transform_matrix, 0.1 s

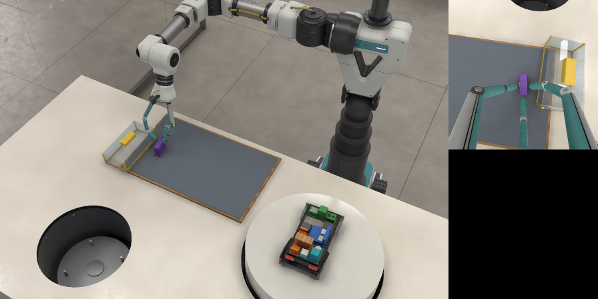R 468 -601 60, 37 1 -93, -43 -88 -19, 34, tips 0 -23 200, 20 12 199, -20 12 200. Base. Camera 1506 116 1374, -61 -28 -75, -39 92 -3
matrix: 0.820 -0.433 0.375 0.468 -0.471 -0.882 0.012 -0.601 0.325 -0.187 -0.927 0.060; gripper: 0.034; thumb: 0.000 -0.023 0.200; index: 0.020 0.012 0.199; middle: -0.020 0.012 0.200
base: 0.000 0.000 0.000

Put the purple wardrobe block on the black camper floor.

matrix: 0.819 -0.433 0.377 0.469 -0.471 -0.882 0.012 -0.601 0.327 -0.187 -0.926 0.046; gripper: 0.025; thumb: 0.000 -0.019 0.199; index: 0.016 0.009 0.198; middle: -0.016 0.009 0.199
